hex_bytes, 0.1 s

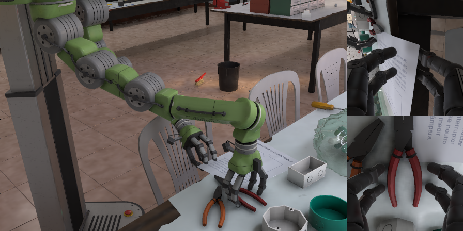R 168 662 878, 0 100 0, 82 0 58, 63, tips 18 -38 147, 18 41 147, -18 41 146, -18 -42 146. L 78 676 1081, 46 49 -74, -26 87 42, 25, tips 18 20 147, 18 -21 147, -18 -21 147, -18 19 147. Camera 1447, -2 42 91, 100 6 0

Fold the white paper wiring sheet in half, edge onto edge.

8008008008008008009288008128008007F48008007F48008008187FF800800800800800800DF78007EE8008008128008008128008007EB800
